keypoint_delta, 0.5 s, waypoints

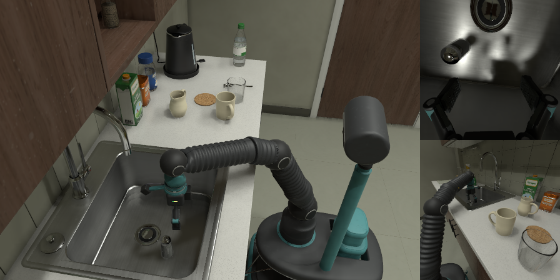R -103 912 726, -1 100 0, -1 0 100, 96. Camera 1024, 0 63 77, 100 0 0

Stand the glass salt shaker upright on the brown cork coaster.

R503490490513500498450500488
